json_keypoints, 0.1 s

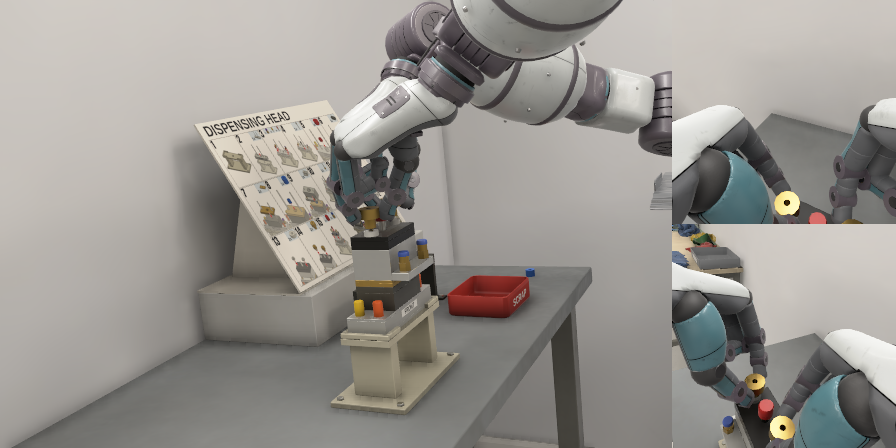R 802 247 235, -34 23 -91, 58 81 -1, 9, tips 22 37 153, 24 78 154, 9 56 79. L 780 318 235, 34 -25 -91, -58 -82 0, 8, tips 20 -38 153, 23 -79 155, 8 -55 79. Camera 199 1113 404, 61 -77 -18, -79 -60 -11
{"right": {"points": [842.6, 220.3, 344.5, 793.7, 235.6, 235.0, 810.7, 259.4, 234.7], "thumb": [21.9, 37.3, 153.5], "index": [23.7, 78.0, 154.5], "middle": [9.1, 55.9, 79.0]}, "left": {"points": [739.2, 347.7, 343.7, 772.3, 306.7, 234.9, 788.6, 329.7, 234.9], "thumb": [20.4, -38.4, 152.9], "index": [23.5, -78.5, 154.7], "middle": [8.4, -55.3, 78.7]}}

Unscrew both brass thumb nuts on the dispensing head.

{"right": {"points": [838.6, 215.7, 344.6, 791.8, 236.6, 235.1, 811.9, 258.4, 234.7], "thumb": [21.4, 36.9, 153.3], "index": [23.5, 78.9, 154.4], "middle": [9.1, 55.4, 79.1]}, "left": {"points": [744.6, 351.8, 344.0, 771.7, 308.1, 234.7, 791.2, 329.0, 234.9], "thumb": [20.5, -37.6, 152.9], "index": [23.4, -79.1, 154.5], "middle": [8.4, -54.2, 79.8]}}
